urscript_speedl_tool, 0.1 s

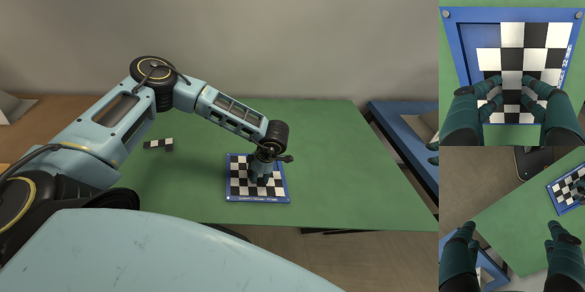R 452 227 100, -1 100 0, -83 -1 55, 112, tips 19 -66 131, 19 66 131, -19 66 131, -19 -66 131. L 136 514 221, 0 100 0, -3 0 -100, 28, tips 19 22 130, 19 -22 130, -19 -22 131, -19 22 131. Base. Head 21 56. Camera 551, 0 83 55, 100 0 0

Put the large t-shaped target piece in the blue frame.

speedl(in_tool([0.000, 0.000, 0.000, 0.00, 0.00, 0.00]), a=5) # right
rq_move(0) # right
set_thumb([0.000, 0.000, 0.000]) # right
set_index([0.000, 0.000, 0.000]) # right
set_middle([0.000, 0.000, 0.000]) # right
set_ring([0.000, 0.000, 0.000]) # right
speedl(in_tool([0.003, -0.002, 0.003, 0.00, 0.00, 0.00]), a=5) # left
rq_move(178) # left
set_thumb([0.000, 0.022, 0.001]) # left
set_index([0.000, -0.026, 0.001]) # left
set_middle([0.000, -0.024, 0.002]) # left
set_ring([0.000, 0.025, 0.000]) # left
set_base([0.000, 0.000, 0.00])
set_head([0.00, 0.00])
